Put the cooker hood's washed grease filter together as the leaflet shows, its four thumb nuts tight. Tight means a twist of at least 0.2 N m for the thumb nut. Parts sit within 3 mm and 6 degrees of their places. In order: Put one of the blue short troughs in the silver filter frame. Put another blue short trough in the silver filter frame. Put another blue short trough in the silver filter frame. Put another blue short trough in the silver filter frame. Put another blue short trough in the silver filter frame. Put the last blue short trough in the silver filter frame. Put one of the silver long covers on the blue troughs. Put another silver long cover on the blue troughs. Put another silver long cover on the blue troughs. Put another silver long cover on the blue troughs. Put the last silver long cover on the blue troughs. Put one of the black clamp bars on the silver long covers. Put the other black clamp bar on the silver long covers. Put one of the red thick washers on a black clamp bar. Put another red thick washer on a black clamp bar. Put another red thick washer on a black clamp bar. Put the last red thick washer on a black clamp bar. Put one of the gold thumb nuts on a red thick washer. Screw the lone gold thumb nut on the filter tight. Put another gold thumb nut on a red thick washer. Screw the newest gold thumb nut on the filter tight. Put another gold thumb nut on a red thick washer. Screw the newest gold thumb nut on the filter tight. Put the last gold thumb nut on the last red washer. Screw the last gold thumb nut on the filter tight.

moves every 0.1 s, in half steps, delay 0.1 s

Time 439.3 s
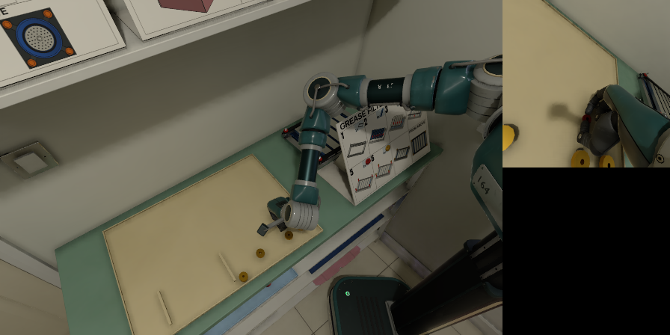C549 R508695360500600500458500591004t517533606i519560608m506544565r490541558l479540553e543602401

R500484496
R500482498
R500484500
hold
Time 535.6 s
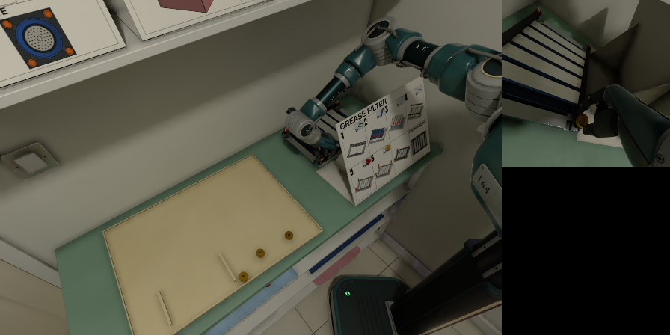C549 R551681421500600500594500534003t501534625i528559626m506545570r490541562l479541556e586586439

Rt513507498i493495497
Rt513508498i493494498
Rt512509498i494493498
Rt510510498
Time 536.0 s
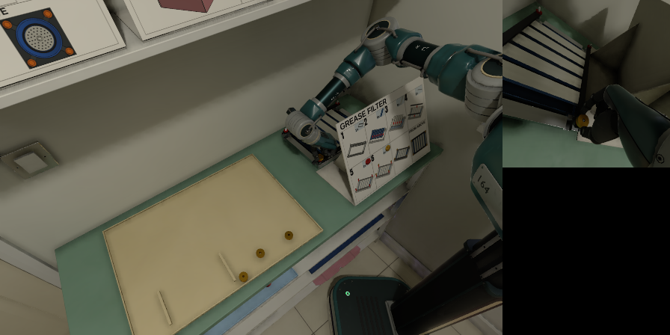C549 R551681421500600500594500534009t508530625i520564625m506545570r490541562l479541556e586587439

Rt505500500i497502500
Rt504497500i498504500
Rt503496500i499505500
Rt498497500i503504500
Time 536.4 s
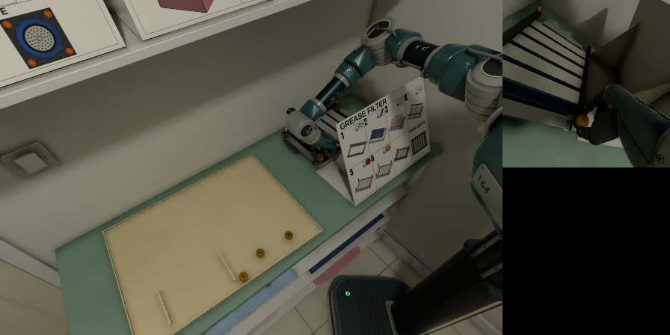C549 R551681421500600500594500534013t515528625i515567626m506545570r490541562l479541556e586587439

Rt490500500i510501500
Rt484505500i514495500
Rt485508499i514492500
Rt492509499i507492499
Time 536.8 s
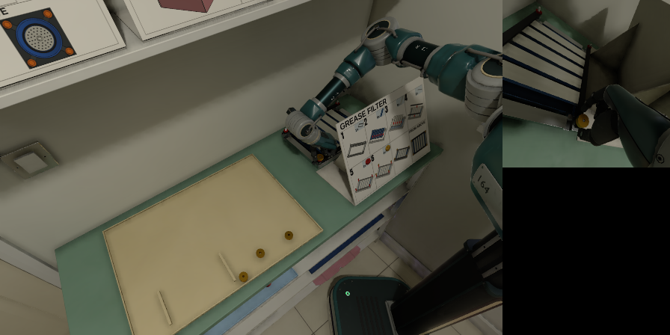C549 R551681421500600500594500534015t506526626i524569626m506545570r490541562l479541556e586586439

Rt501510500i500491499
Rt507511500i494490498
Rt509510499i494490498
Rt509506500i496495498
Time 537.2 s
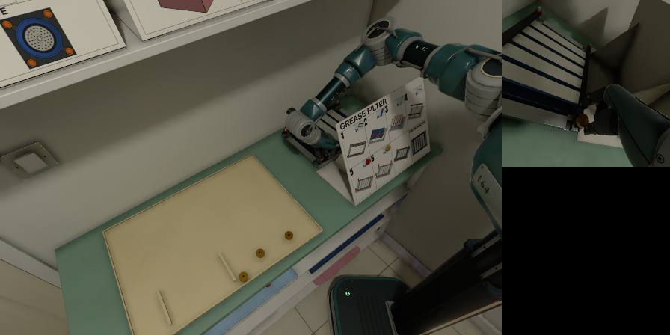C549 R551681421500600500594500534002t500535625i530558625m506545570r490541562l479541556e586586439

Rt509505500i496495498
Rt510505499i495495498
Rt511505499i494496498
Rt512506498i493496498
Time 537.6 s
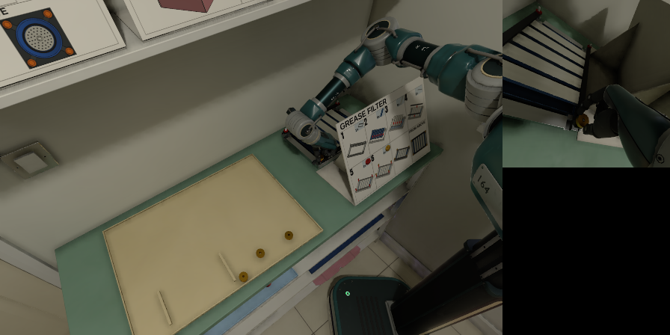C549 R551681421500600500594500534003t502534625i527559625m506545570r490541562l479541556e586587439

Rt513507498i493495498
Rt513508498i494494498
Rt512510498i495493498
hold
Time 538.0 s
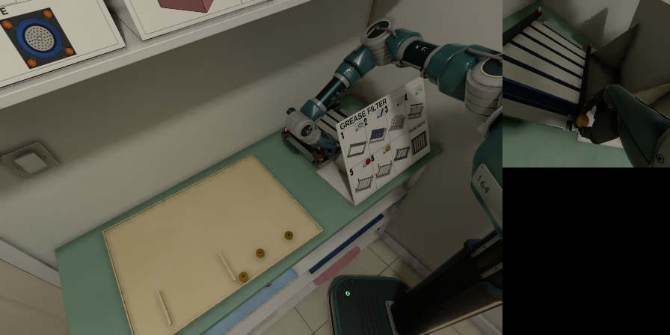C549 R551682422500600500594500534009t509530625i519563626m506545570r490541562l479541556e586587439

Rt506498500i498504500
Rt504495500i498506500
Rt501496500i500506500
Rt493498500i506503500
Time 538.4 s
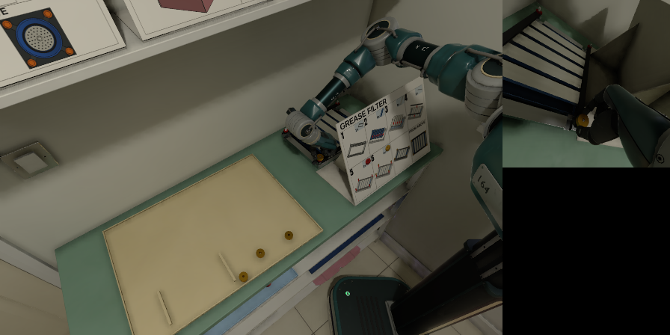C549 R551681421500600500594500534014t515527625i515567626m506545570r490541562l479541556e586587439

Rt486503500i513497500
Rt484507499i516493499
Rt489509499i511491499
Rt498509499i503492499
